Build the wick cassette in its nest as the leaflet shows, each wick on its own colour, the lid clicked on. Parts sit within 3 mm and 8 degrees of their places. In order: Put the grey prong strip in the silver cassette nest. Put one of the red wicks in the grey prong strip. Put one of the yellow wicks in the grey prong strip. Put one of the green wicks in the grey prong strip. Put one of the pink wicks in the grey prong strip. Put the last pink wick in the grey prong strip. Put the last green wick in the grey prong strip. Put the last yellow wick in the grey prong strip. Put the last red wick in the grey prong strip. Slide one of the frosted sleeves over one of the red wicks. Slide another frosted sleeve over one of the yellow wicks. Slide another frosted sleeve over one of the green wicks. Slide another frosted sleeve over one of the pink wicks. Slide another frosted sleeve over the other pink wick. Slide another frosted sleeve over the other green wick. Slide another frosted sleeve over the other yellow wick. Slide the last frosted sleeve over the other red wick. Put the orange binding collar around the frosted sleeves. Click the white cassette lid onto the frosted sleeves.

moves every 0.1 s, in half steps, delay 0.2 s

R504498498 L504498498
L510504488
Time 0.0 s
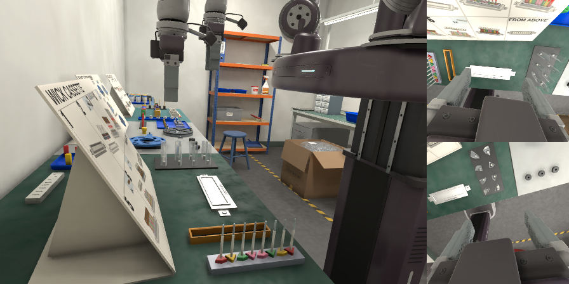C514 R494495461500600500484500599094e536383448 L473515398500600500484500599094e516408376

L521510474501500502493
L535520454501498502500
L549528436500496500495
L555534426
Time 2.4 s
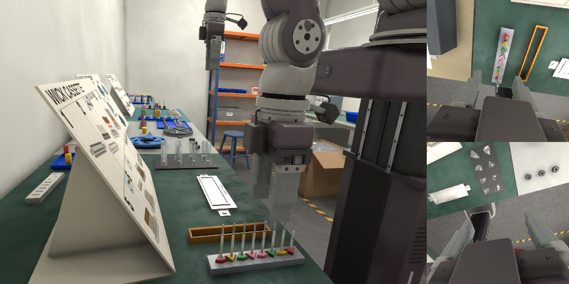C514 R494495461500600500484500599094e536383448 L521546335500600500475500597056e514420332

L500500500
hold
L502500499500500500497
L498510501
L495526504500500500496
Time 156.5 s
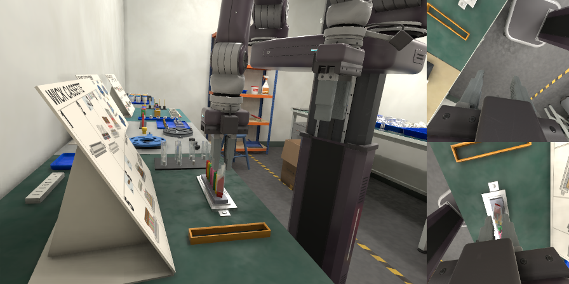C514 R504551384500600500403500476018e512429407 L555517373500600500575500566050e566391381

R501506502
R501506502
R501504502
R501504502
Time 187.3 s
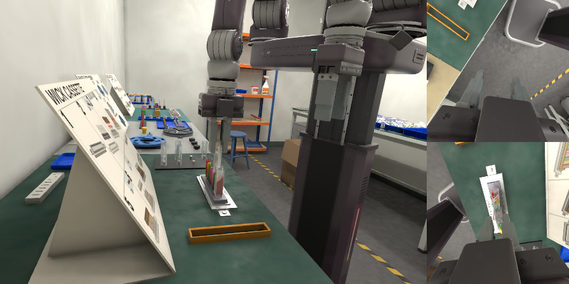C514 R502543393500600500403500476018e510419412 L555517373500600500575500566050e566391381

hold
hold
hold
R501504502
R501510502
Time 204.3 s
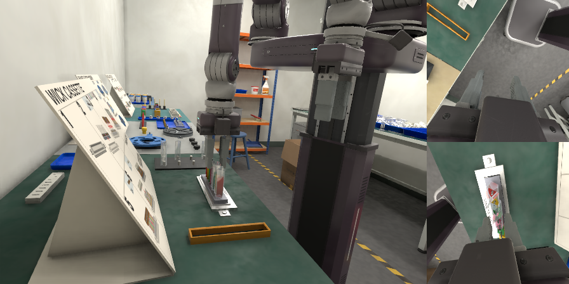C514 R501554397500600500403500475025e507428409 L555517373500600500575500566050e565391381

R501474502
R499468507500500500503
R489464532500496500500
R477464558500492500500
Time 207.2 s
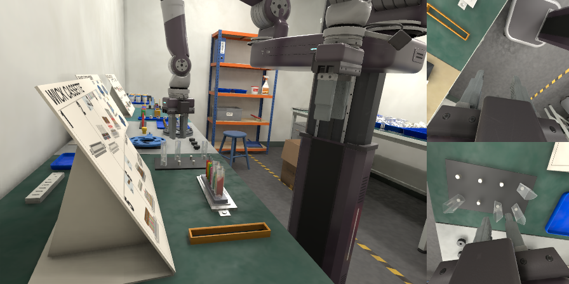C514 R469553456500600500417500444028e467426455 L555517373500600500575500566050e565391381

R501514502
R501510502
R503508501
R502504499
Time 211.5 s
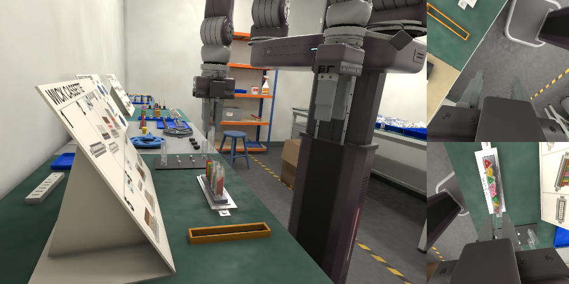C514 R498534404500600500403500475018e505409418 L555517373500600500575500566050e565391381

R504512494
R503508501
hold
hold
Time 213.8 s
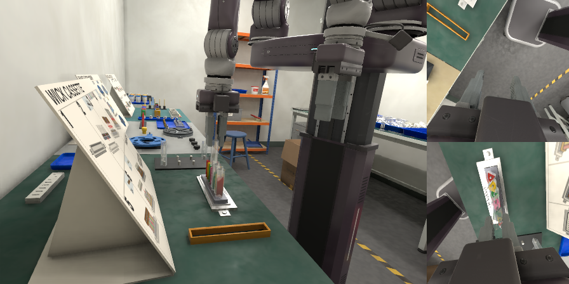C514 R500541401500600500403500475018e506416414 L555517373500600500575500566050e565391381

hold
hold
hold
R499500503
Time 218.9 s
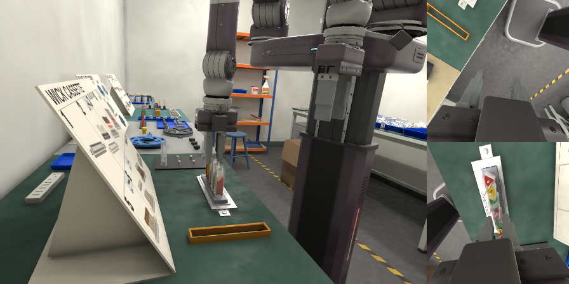C514 R500553401500600500403500475018e505427411 L555517373500600500575500566050e565391381

hold
hold
R501500502
R501500502500500500507
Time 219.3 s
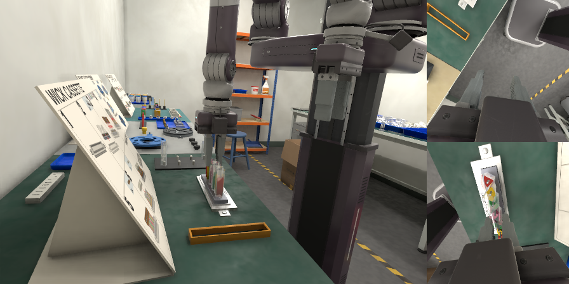C514 R500554401500600500403500475018e505428411 L555517373500600500575500566050e565391381

hold
hold
hold
hold
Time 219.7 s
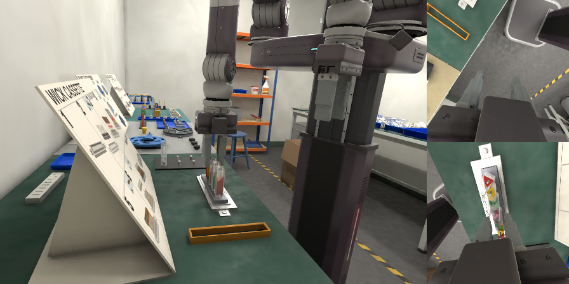C514 R500554401500600500403500475025e505428411 L555517373500600500575500566050e565391381

hold
R501490502
R501480502
R501472502
R499466507498502501503
R488464530500516500500
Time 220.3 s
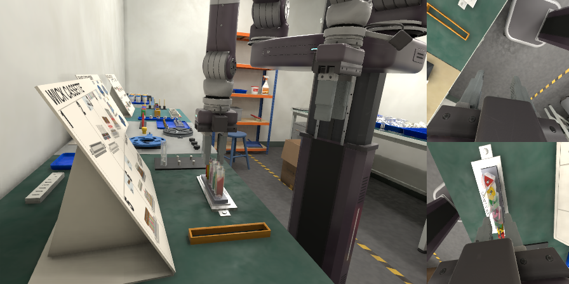C514 R500552401500600500403500475025e505425412 L555517373500600500575500566050e565391381

R473466553500530500500
R461480557500536500500
R455494549500538500500
R453500545500540500500
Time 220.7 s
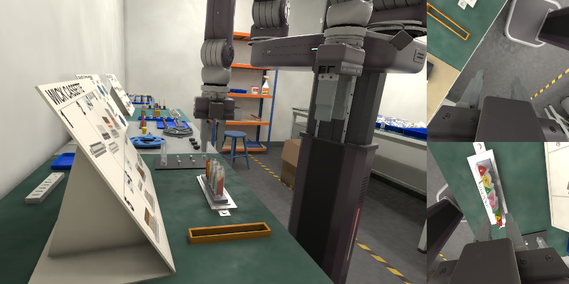C514 R496545408499600499401499489028e499418417 L555517373500600500575500566050e565391381

R455500544500540500500e462502541 Le499500498
R457500543500538500500
R458502542500538500500
R457502543500538500500
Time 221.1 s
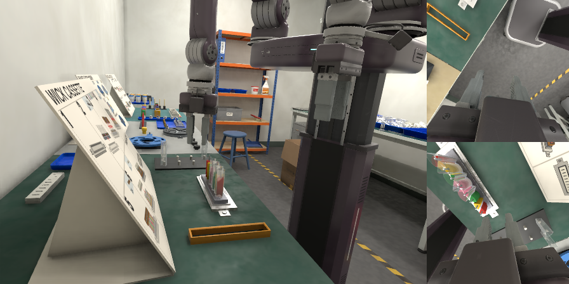C514 R485545417499600500402499518028e491418425 L555517373500600500575500566050e565391381

R455502544500538500500
R455500544500538500500
R457500545500540500500
R457500545500540500500
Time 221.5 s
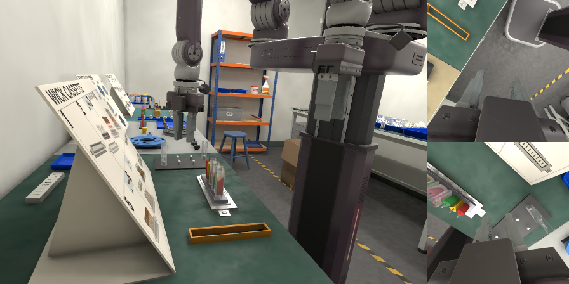C514 R475545426500600500411500545028e482419434 L555517373500600500575500566050e565391381

R459502544500538500500
R463504542501534502500
R468508540501530502500
R482516531501520502500
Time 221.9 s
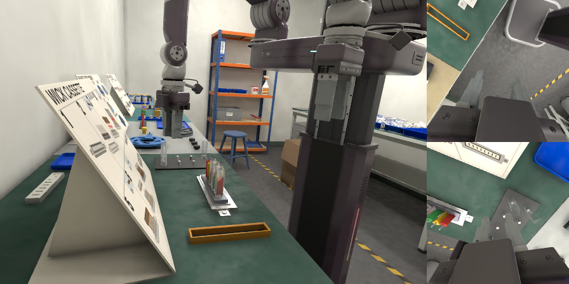C514 R466545434500600500427501569028e475420442 L555517373500600500575500566050e565391381

R494522519501510502500
R501520511
R502512504
R503504501500500500500
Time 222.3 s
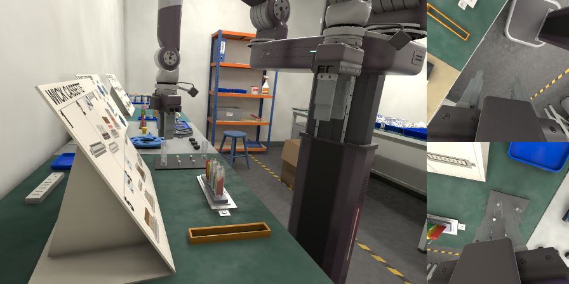C514 R462549440500600500436500577028e472423445 L555517373500600500575500566050e565391381

hold
R500498500
hold
hold
hold
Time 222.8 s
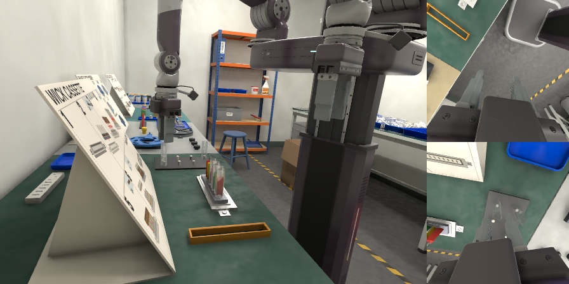C514 R462551440500600500437500577028e472424445 L555517373500600500575500566050e565391381

hold
hold
R502498499
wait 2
R503498501
hold
R503502501
R504512503500502500500
R504520503
R503522501
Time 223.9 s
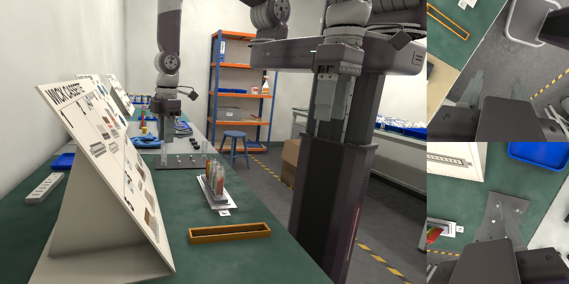C514 R462552440500600500437500578028e472426445 L555517373500600500575500566050e565391381

R503520501
R503516501
R503510501
hold
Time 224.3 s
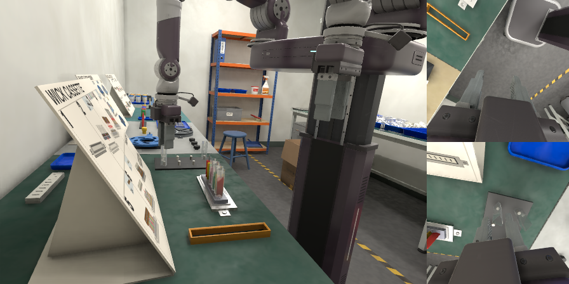C514 R462556440500600500437500578028e471429445 L555517373500600500575500566050e565391381

hold
hold
R501498502500500500497
hold
R502498499500500500497
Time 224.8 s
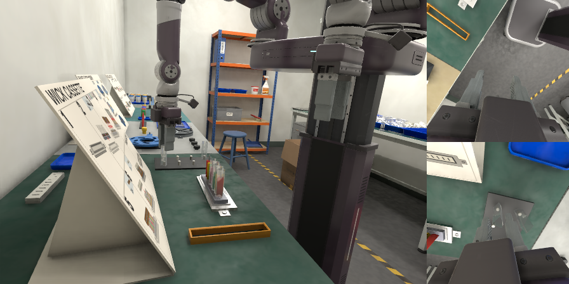C514 R462557440500600500437500578025e471431445 L555517373500600500575500566050e565391381

R502498499
R502498499500500500497
R501498502
R501498502500500500497
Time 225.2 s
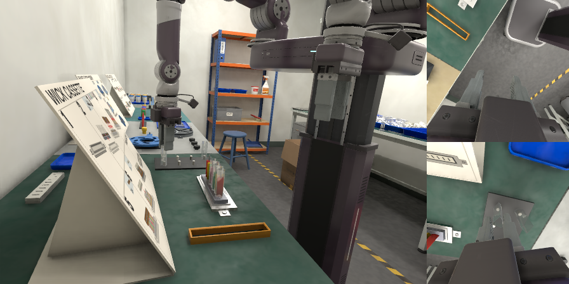C514 R462557440500600500437500578019e471430445 L555517373500600500575500566050e565391381

hold
R503498501500500500497
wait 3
R500490500
R500476500
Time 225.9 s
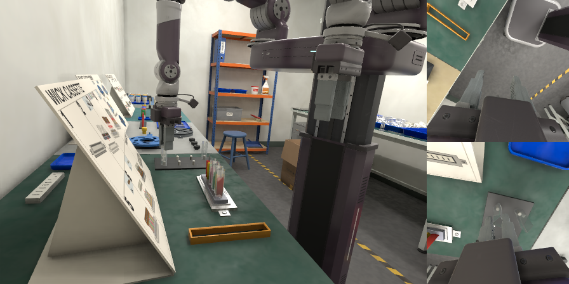C514 R462557440500600500437500578018e471430445 L555517373500600500575500566050e565391381

R503456501500496500500
R505438502500490500500
R505422497500482500500
R509418491500476500500
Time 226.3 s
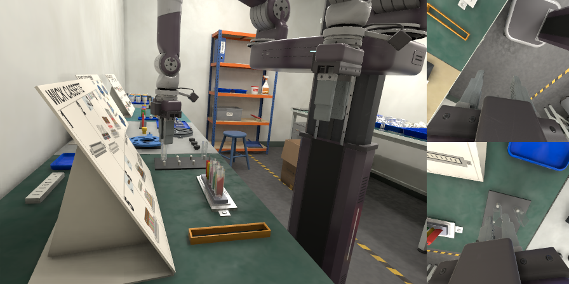C514 R462550440500600500436500577018e472426445 L554517373500600500575500566050e565391381

R523436478500468500500
R537460466502464499500
R543478461502462499500
R546486462499460498500
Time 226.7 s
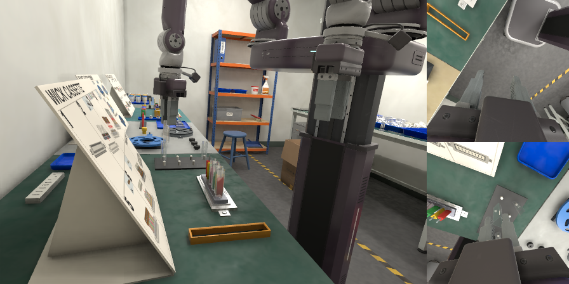C514 R465536437499600500422499563018e477411445 L555517373500600500575500566050e565391381

R549492463499460498500
R550496465499460498500
R550498465500462500500
R550500465500462500500
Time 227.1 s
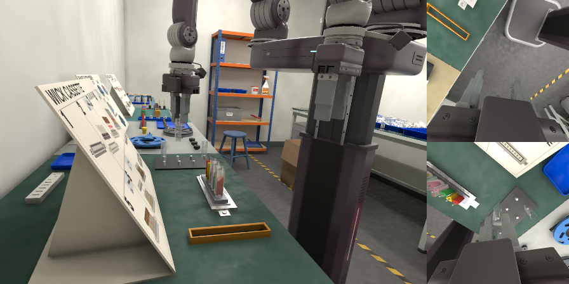C514 R476534428500600500406500534018e486408436 L555517373500600500575500566050e565391381

R551498462500462500500
R551498462500460500500
R551500464500460500500
R550502465498462501500
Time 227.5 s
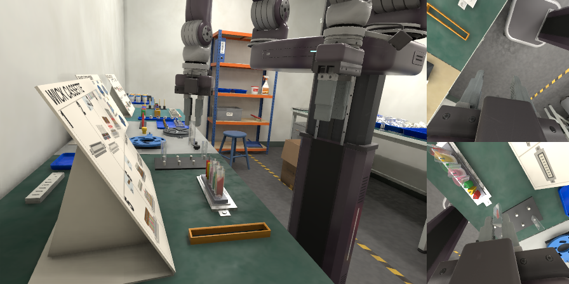C514 R487533420500600500400500506018e494407428 L555517373500600500575500566050e565391381

R546502467497466499500
R541504465499470498500
R531506463499480498500
R519508462500488500500
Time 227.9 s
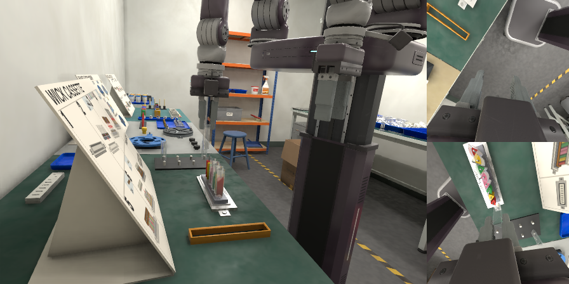C514 R496534412500600500402500481018e502408422 L555517373500600500575500566050e565391381

R508508476
R502508490
hold
R499500503
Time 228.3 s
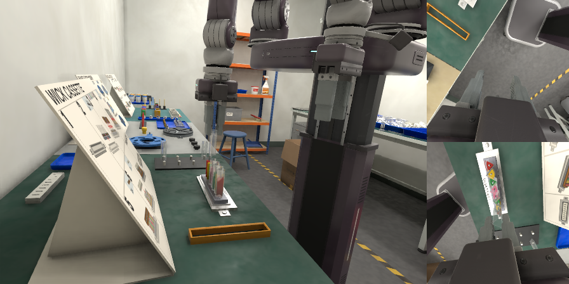C514 R498536406500600500403500475018e505410418 L555517373500600500575500566050e565391381

hold
hold
hold
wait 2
R500500504
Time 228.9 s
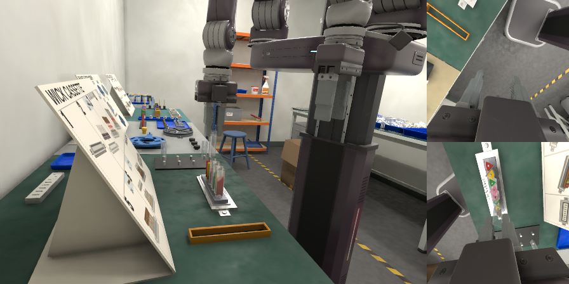C514 R498536406500600500403500475018e505410418 L555517373500600500575500566050e565391381

hold
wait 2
R502500499
R504504498
R504506498
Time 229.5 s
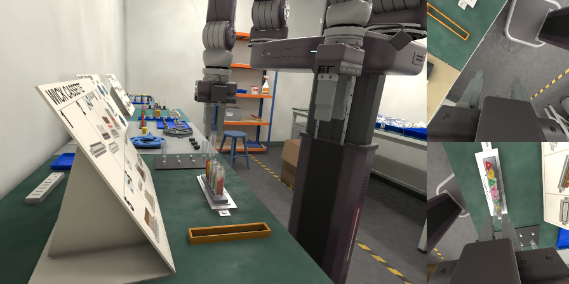C514 R498536406500600500403500476018e505411418 L555517373500600500575500566050e565391381

R503508501
R501508502
R501508502
R501508502
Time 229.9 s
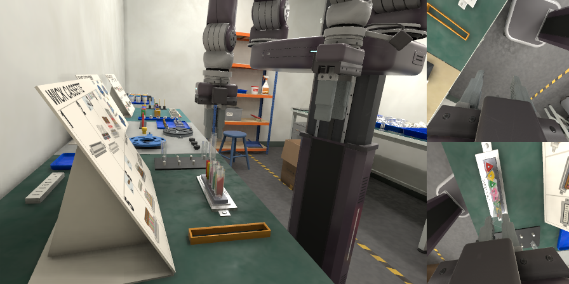C514 R499538406500600500403500475018e505412417 L555517373500600500575500566050e565391381

R503510501
R504508503
R502504504
R501502502
